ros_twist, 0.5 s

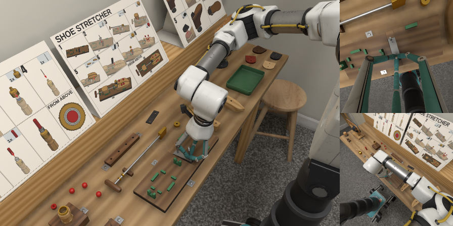R 374 -16 40, 18 -3 -98, -77 -63 -12, 1, tips 0 -6 200, 7 4 200, -5 3 199. Base. Camera 125 551 835, 36 -62 -69, -87 -50 0

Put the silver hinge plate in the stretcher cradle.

twist: {linear: {x: 0.000, y: 0.001, z: -0.015}, angular: {x: 0.00, y: 0.00, z: 0.00}}
gripper: {position: 0.002}
thumb: {thumb_x: 0.000, thumb_y: 0.000, thumb_z: 0.000}
index: {index_x: 0.000, index_y: 0.000, index_z: 0.000}
middle: {middle_x: 0.000, middle_y: 0.000, middle_z: 0.000}
cmd_vel: {linear: {x: 0.000, y: 0.000}, angular: {z: 0.000}}
